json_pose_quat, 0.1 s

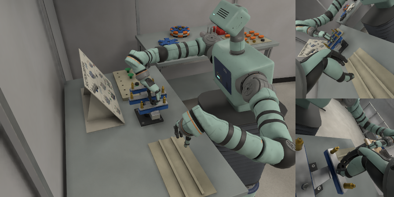R 498 91 134, 3 0 -100, -58 81 -2, 19, tips 13 23 105, 19 55 105, 4 55 106. L 442 356 139, 1 0 -100, -13 99 0, 36, tips 13 -15 104, 18 -64 105, 3 -63 105. Base. Camera 656 911 750, -13 -80 -58, -98 18 -3
{"right": {"position": [0.498, 0.091, 0.134], "rotation": [0.016, -0.307, 0.951, -0.003], "gripper": 0.019, "thumb": [0.013, 0.023, 0.105], "index": [0.019, 0.055, 0.105], "middle": [0.004, 0.055, 0.106]}, "left": {"position": [0.442, 0.356, 0.139], "rotation": [0.003, -0.065, 0.998, 0.000], "gripper": 0.036, "thumb": [0.013, -0.015, 0.104], "index": [0.018, -0.064, 0.105], "middle": [0.003, -0.063, 0.105]}, "base": [0.000, 0.000, 0.000]}

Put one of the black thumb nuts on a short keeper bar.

{"right": {"position": [0.499, 0.091, 0.133], "gripper": 0.004, "thumb": [0.014, 0.034, 0.103], "index": [0.018, 0.048, 0.104], "middle": [0.004, 0.051, 0.104]}}
